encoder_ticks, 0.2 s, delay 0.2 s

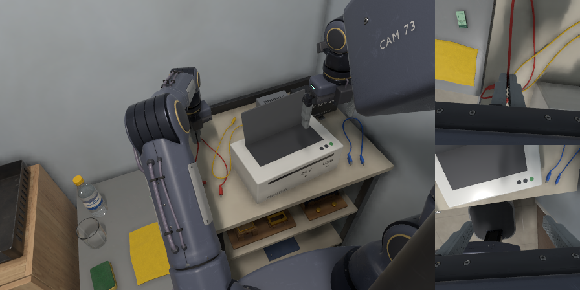R joints -7 10 10 98 -21 79 23, 402 -192 288, 0 0 -100, 0 -100 0, 110. L joints -14 53 -6 63 -16 68 28, 603 123 127, 0 0 -100, 19 -98 0, 3. Torso joints 505. Base. Camera -79 183 825, 67 -12 -74, -27 -96 -9
1971,2159,2167,3166,1806,2948,2306,110,1885,2657,1977,2766,1866,2822,2369,3,505,0,0,2048

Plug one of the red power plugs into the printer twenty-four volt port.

1971,2159,2167,3166,1806,2948,2306,110,1899,2711,1973,2711,1869,2816,2373,4,505,0,0,2048
